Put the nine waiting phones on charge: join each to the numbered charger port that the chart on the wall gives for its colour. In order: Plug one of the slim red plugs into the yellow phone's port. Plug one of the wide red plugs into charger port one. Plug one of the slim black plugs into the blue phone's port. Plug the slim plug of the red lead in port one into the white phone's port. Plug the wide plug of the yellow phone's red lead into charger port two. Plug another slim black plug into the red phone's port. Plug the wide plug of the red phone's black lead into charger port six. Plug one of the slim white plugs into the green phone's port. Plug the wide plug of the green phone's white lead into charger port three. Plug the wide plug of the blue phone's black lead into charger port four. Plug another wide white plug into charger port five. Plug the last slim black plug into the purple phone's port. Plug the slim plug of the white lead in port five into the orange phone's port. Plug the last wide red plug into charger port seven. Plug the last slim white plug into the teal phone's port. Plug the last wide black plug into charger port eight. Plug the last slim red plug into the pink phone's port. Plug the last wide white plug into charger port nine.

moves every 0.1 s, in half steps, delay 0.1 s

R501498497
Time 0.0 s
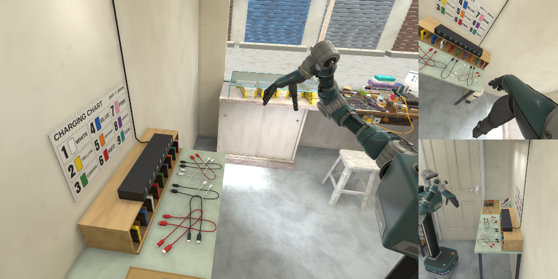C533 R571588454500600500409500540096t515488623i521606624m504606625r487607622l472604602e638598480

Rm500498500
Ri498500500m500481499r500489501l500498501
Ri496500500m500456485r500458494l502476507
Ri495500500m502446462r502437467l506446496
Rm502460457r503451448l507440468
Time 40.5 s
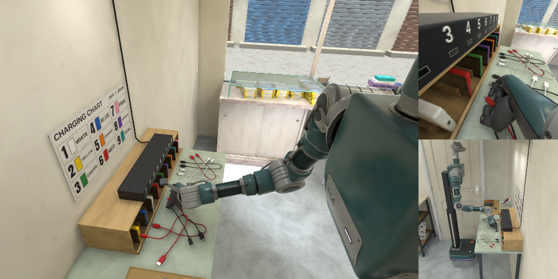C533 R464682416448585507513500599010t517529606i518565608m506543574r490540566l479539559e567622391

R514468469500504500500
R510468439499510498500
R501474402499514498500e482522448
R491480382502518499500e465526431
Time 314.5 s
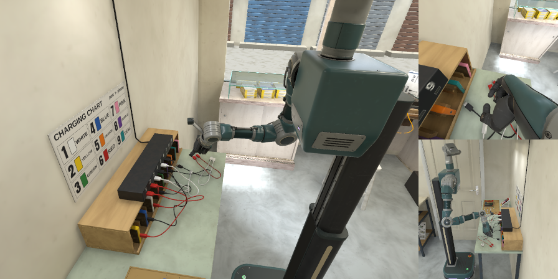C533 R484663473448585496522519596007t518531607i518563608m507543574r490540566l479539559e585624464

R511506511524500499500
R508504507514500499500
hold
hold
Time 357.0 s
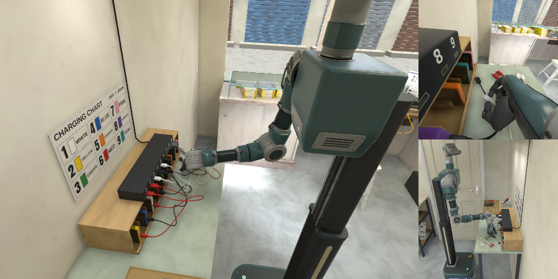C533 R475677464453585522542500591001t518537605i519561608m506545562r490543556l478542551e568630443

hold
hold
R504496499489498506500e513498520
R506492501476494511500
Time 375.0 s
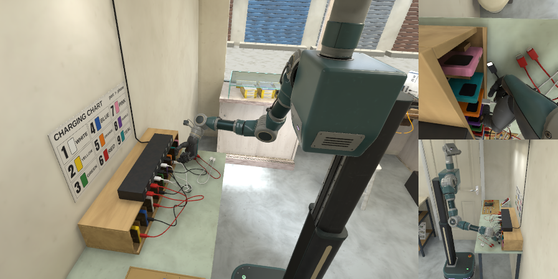C533 R466667470433516428519598505009t518529606i518563607m507544574r491540567l478539560e568622467

R539468510527516522500
R537466512538524526500
R537468512543532525500
R536472510543536522500
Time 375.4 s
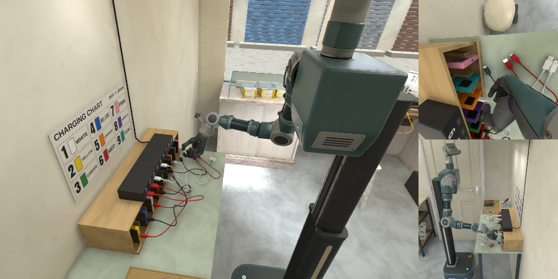C533 R473661474422520441506597525007t517531606i518563607m507544574r491540567l478539560e584624464

R530480509540538515500
R526486510535540508500e538514422
R523492510530540499500e523510436
R522496508527538492500e513506454
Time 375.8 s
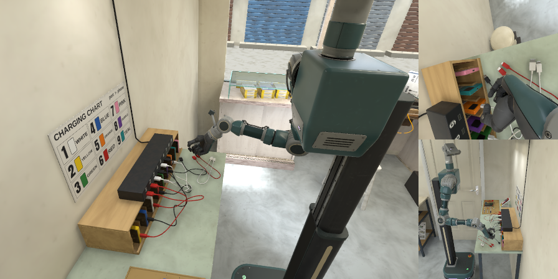C533 R479657477408525470508587548007t517531606i518563607m507544574r491540567l478539560e597626450

R518500506524538486500e498506468
R515504506522538480500e483508475
R512510506522538473500e463514466
R512514506521536465500
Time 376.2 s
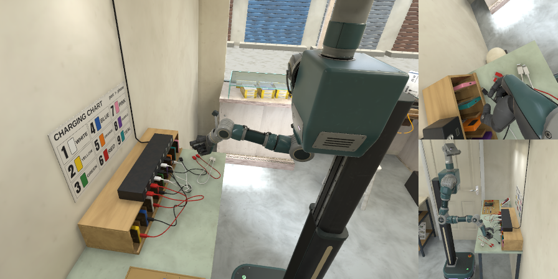C533 R483658481408538499531576557007t517531606i518563607m507544574r491540567l478539560e598628442

R512520506521536458500
R509524505518534452500
R508528507518532448500e408508483
R505530506515528445500e405502496
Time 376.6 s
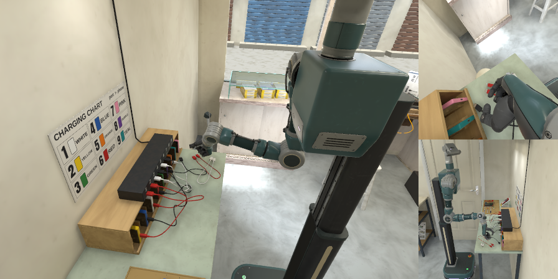C533 R486663483425561527564554555007t517531606i518563607m507544574r491540567l478539560e586631434

R502532506514526443500e403496503
R500532503512522444500e403492506
R500530503510518451500
R500526503509514460500e428486499
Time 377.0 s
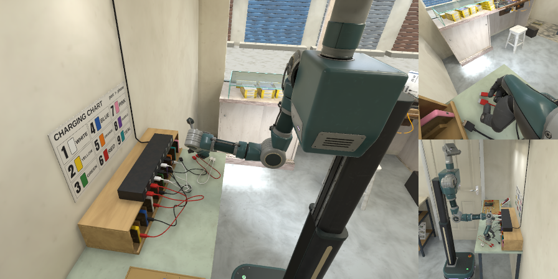C533 R487670485458580544586520546007t517531606i518563607m507544574r491540567l478539560e567630433

R501526502505510468500e443486496
R503526500503504478500
R503516500500502487500
hold
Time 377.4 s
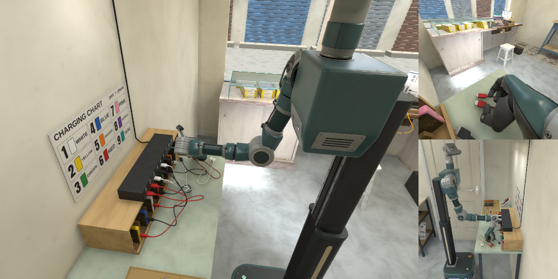C533 R488676486477584549591500542007t517531606i518563607m507544574r491540567l478539560e555628433

hold
hold
hold
R500500497
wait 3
R489492496496496511500t500494501i499506500
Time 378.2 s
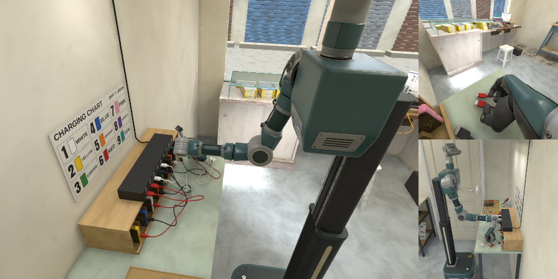C533 R488676486478585548591500541007t517531606i518563607m507544574r491540567l478539560e554628434

R475486494493492521500t499490499i498512500
R471486495494492528500t498486503i497516503
R473492495494494528500t498484510i498517511
R485502497495496522500t499484516i499513515
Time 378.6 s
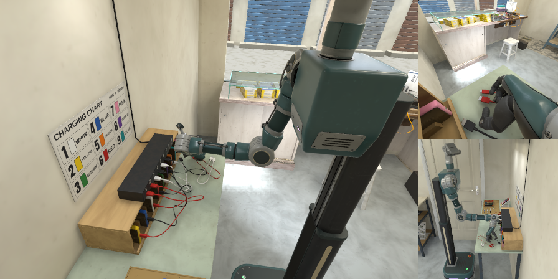C533 R483674486467583544589512545023t516521607i516574608m507544574r491540567l478539560e556628433

R496510498497496515500t499488513
R503512498i500503505
R503508498
R507506502
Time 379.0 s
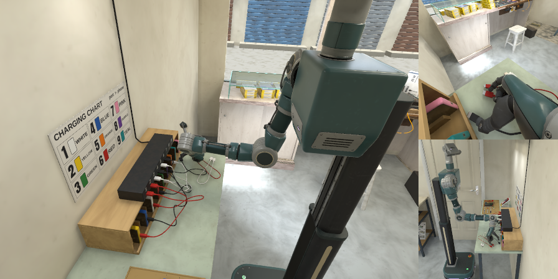C533 R481675486456580541586523546047t515504623i515588623m507544574r491540567l478539560e559629432

R512504506i500501500
R520500512
R527500515
R528500516
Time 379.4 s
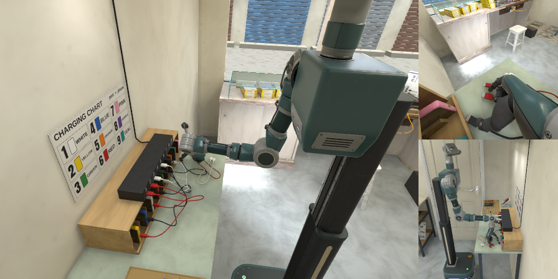C533 R483676487456580541586523547047t515504624i515588624m507544574r491540567l478539560e561629433

R524500514
R515500509
hold
Ri500502500
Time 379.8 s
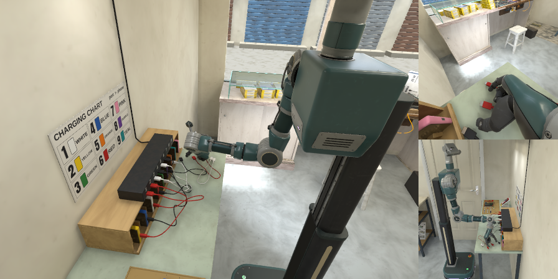C533 R487676490456580541586523547047t515504623i515588624m507544574r491540567l478539560e564630434

hold
R502502499500500497500t501501499i500499496
R499508498503502488500t501505493i500492487
R496512495504506476500t501511484i501489484
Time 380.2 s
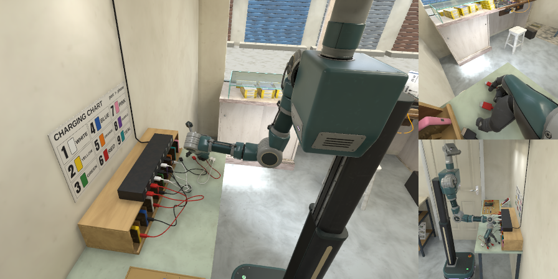C533 R487677490458581541586521546045t515505623i515587621m507544574r491540567l478539560e564630434

R492514493505508468500t500510485i501490489
R493516495505508468500t500510490i501490496
R496518498504504479500t501510497i501494500
R500520500i501495500
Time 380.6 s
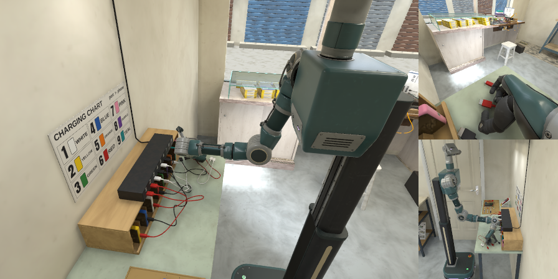C533 R486681490477586546591501542024t516519607i517572608m507544574r491540567l478539560e554627435

R504518499t500502500i500496500
R503512498
R503510498t499499500i500498500
R500510497t499503500
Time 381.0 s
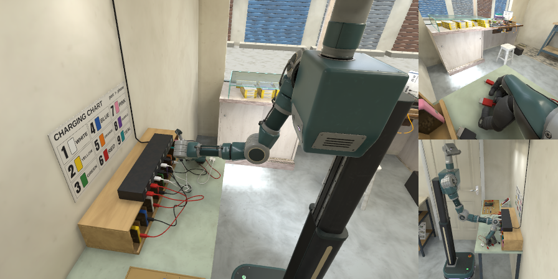C533 R487683490478586547591500542018t518523606i517568607m507544574r491540567l478539560e551627435

hold
Rt499506499i501493498m500500499r499501498l501500499
Rt500512496i502487495m500500497r500500497l501500497
Rt500512496i502487495r500500497
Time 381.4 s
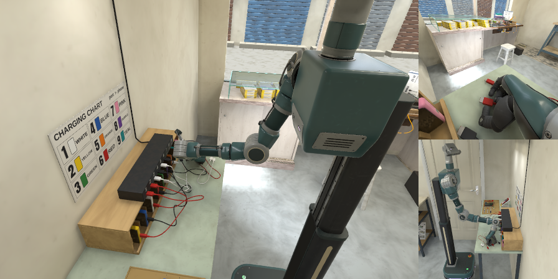C533 R486683490478586546591500542012t518527605i518563606m507544573r490540566l479539559e551626435

Rt500509498i501493498m500500497r500500497l501500497
Rt499504500i500497500m500500497r500500497
Rm500500497r500500497l501500497
Rt500505499i501494499m500500497r500500497
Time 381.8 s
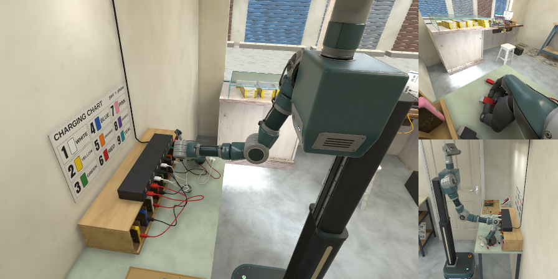C533 R486683490478586546591500542005t518532605i518560606m507544569r490540562l479539556e551626435

Rt500505499m500500497r500500497l500500498
hold
Ri501493498m500500497r500501497l500501498
hold
R504500499
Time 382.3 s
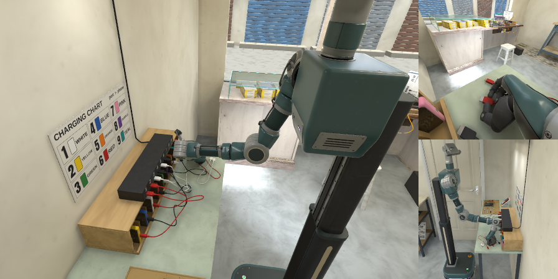C533 R486683490478586546591500542004t519533605i519560606m507544565r490540559l479539553e551626435

R504490499t499505498m500501498r499501499l500501499
R503482500e506502508
R502476499t500504498i501494498r500501499
R503476498t500501499i501496499r500502499l500501499
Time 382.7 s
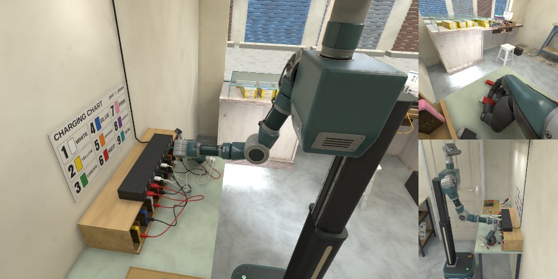C533 R486682490479586546591500542004t518533606i518560607m507545563r490541557l479541551e552627436

R503476498i501497499m500500501r500502500l500501500
R503484498i500497498m500500502r500501501l500500501
hold
hold
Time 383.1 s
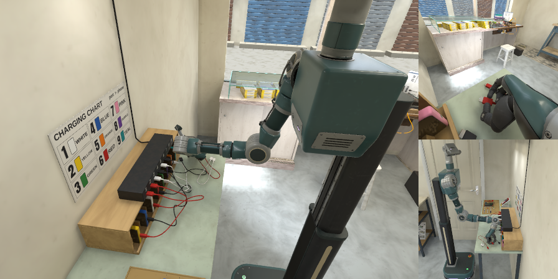C533 R487677490478586546591500542005t518533606i519560608m507545563r490543557l478542551e553627436

hold
R501482494500492500500
R500466487502484499500
R500452480502474499500
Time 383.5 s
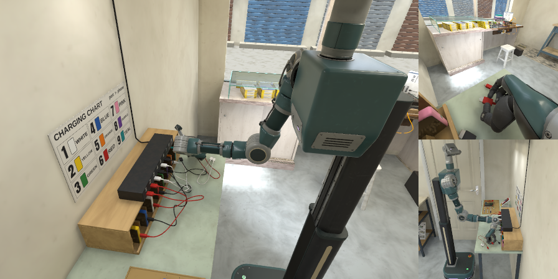C533 R487676490478586546590500544005t518533606i518560608m507545564r490543557l478541552e553627436

R499450473501464502500
R497444467501456502500
R494442464500452500500i501496498m500499501r500499501
R490442462500452500500t500500499e550504524
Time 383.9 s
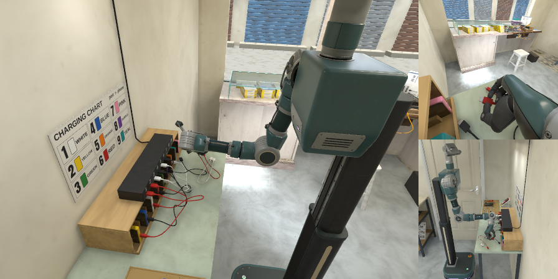C533 R486666485468586540577500564005t518533606i518560608m507545564r490543557l478541552e563630436

R489446460500450500500t500501499r499500500
R488452456498450501500t500502499i501495498m500500499r499501499
R486456453498450501500t500504498i501495497m500501498r500501498l500501499e538496542
R484460447498450501500t499501499i500497498e529492559
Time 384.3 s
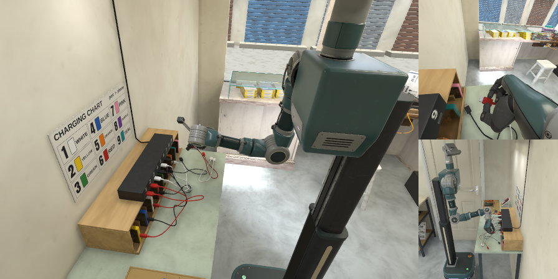C533 R483655477456586526550500586004t519532606i519559607m507544565r490542558l478541552e573630440

R479466445498452501500l501500500e520492551
R472476435496460501500t500502499i501496498e500496520
R465484426496470501500t500501499e482500494
R457498427496484501500i501497498m500500501r500500501e464500487
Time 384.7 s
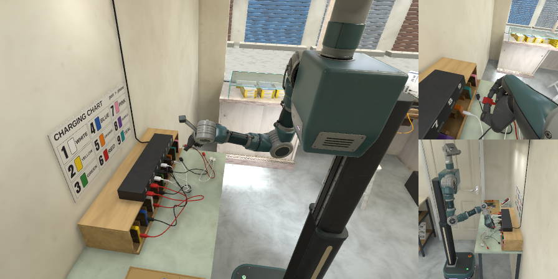C533 R478649465450586509520502598005t518532606i518560607m507545563r490543556l479541551e576629449

R456508438496494501500l500500501e453498499
R461514460m500499501e456496502
R467512478i500497499m500499501e466496496
R481506489
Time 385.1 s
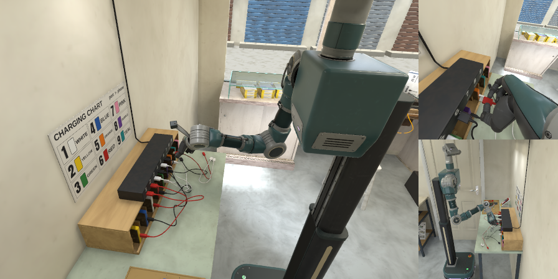C533 R469650453449586503513504599005t519532606i519560607m507545564r490543557l478541552e568629447

Rr500499500
hold
hold
hold
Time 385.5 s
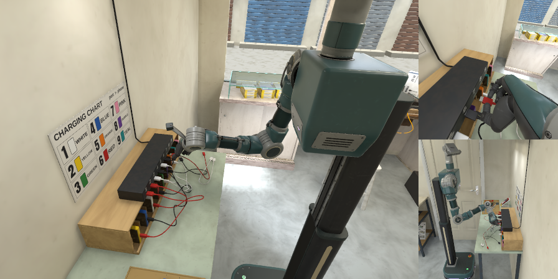C533 R466650451449586503513504599004t519532606i518560607m507544565r490542558l478541552e566628446

hold
hold
hold
hold
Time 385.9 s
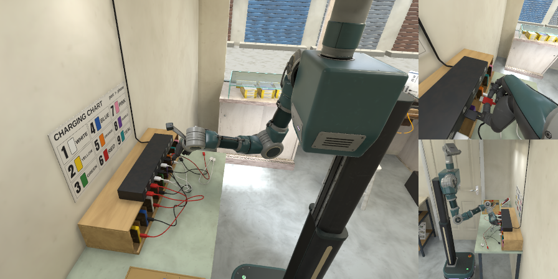C533 R466651452449586503513505599004t519532606i518560607m507544565r490542558l478541552e566628446

hold
hold
hold
hold
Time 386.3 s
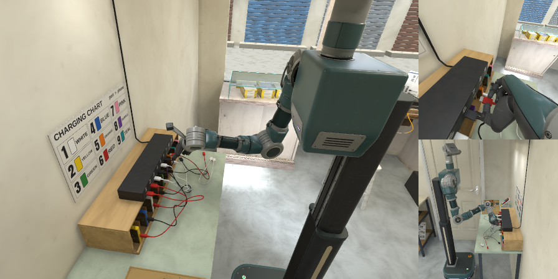C533 R466651452449586503513505599004t519532606i518560607m507544565r490542558l478541552e566628446

hold
hold
hold
hold
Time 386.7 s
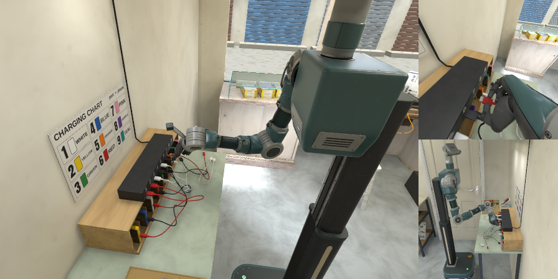C533 R466651452449586503513505599004t519532606i518560607m507544565r490542558l478541552e566628446

hold
hold
hold
R496500501i501496498
R491500505497500500500
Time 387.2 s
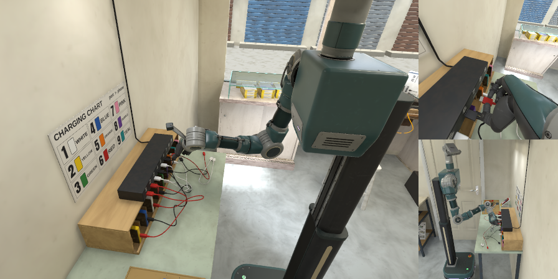C533 R466651452449586503513505599004t519532606i518560607m507544565r490542558l478541552e566628446

R488498504t500503499i501494497m500501499r499501499l500500499e486496511
R488498501e484494518
R490498500m500501499
R490498500m500500499
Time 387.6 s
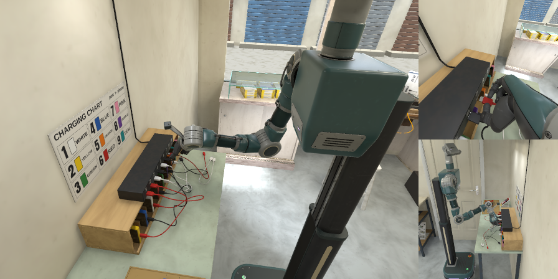C533 R464651453449586502513506599005t519532606i518559607m507545564r490543557l478541552e563628448

R490498500
R490498500
Rt500504498i501494497r500500499
Rt501506498i501493497
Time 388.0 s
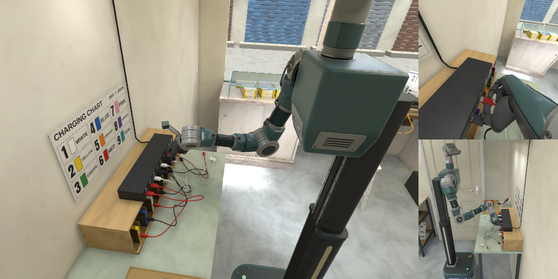C533 R462650453449586502513506599005t518532606i518559607m507545563r489543557l478541551e561627448

Rt501507497i501492496
Rt502508496i502491495
Rt502510495i502489494
R494498499
R492498499
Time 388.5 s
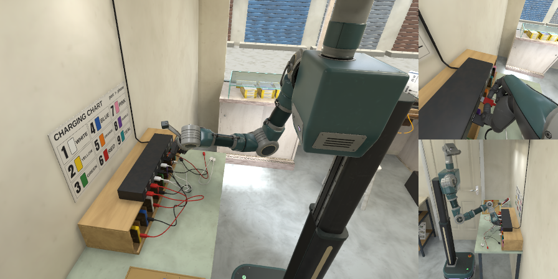C533 R462650453449586501513506599005t517532607i518559607m507545563r490543556l478541551e561627448

hold
hold
hold
R490498500t503513493i503487493
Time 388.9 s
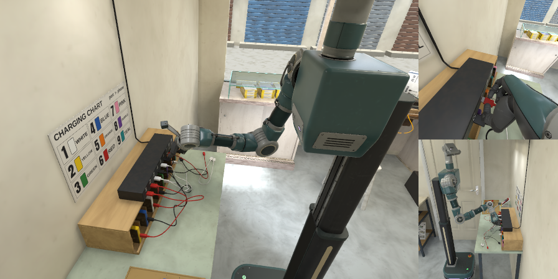C533 R461650453449586501513506599005t517532607i518559607m507545563r490543556l478541551e560627448

R483498501t504518489i504482489
R480496500t504519489
R483498498t505519489i500481487
R486500498
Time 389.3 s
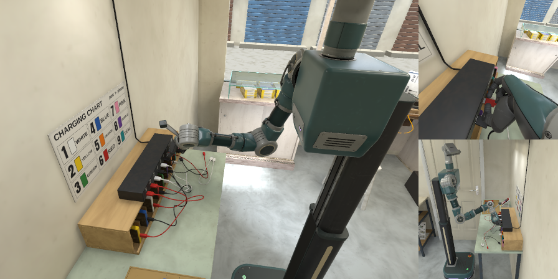C533 R460650453449586502513506599004t516533606i519559608m507545563r490543556l478541551e559627448

hold
R496500498
R502502499
R503502498
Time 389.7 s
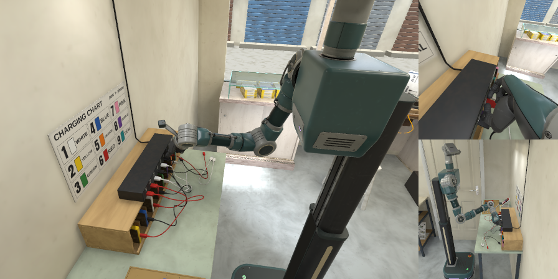C533 R459650453449586502513506599004t517533607i519559608m507545563r490543556l478541551e558627448

hold
hold
hold
hold
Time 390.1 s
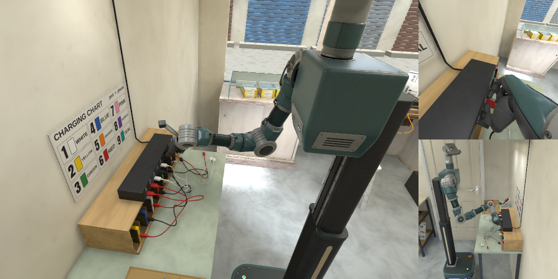C533 R459650453449586502513506599004t518533607i519559608m507545563r490543556l478541551e559627448

hold
R503498498497504500500t503518490i503483489
R506494498492508499500t501509496i501491496
R516492495493508501500t499500500i500501500
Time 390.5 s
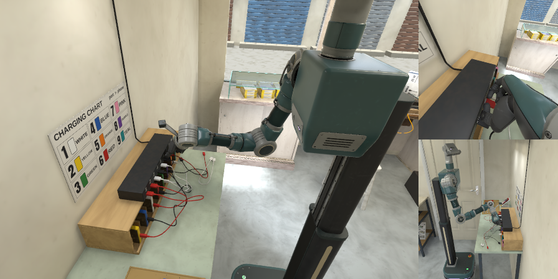C533 R459649453449586501514507599004t519533607i519559608m507545563r490543556l478541551e558627447

R528490493t499499499
R537494492t500498500i500503500
R532502492500500500500t500497500i500503500
R521512494t500498500i499504500m500499504r500499502l500499501e518502506
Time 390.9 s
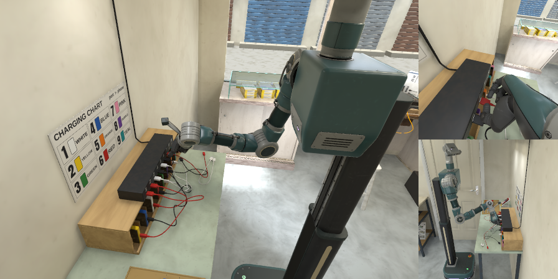C533 R464648452449586500517510598006t518531607i519560608m507545563r490543556l478541551e561628446

R511516494m500498507r500498506l501498505
R505510496m500498507l500499504
Rm500500506l501499502
Rm500501504r500500502l500500502
